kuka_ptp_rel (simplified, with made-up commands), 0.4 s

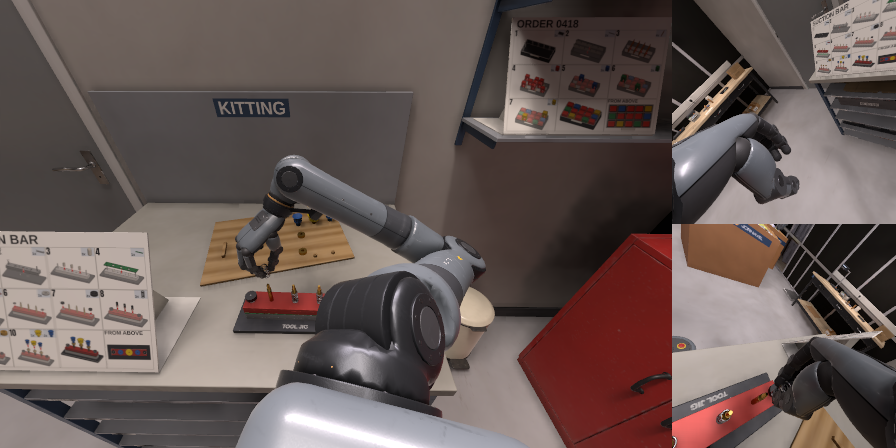R joints -40 52 57 138 105 -88 -36, 307 -416 1015, 0 -1 -100, 68 73 0, 6, tips 17 34 123, 24 57 125, 6 57 124, -14 43 56. L joints 76 126 -60 142 105 -51 25, 450 301 1128, 0 0 -100, -96 29 0, 32, tips 17 -22 124, 26 -71 124, 6 -71 124, -13 -40 67. Torso joints 645. Base. Head -77 36. Camera 69 -85 1415, 18 -78 -59, -98 -22 0

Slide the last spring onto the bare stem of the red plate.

R: PTP_REL {A1 0.20, A2 -0.18, A3 -1.08, A4 0.04, A5 0.63, A6 -0.53, A7 -2.62}
R: GRIP(0.0)
L: GRIP(32.1)
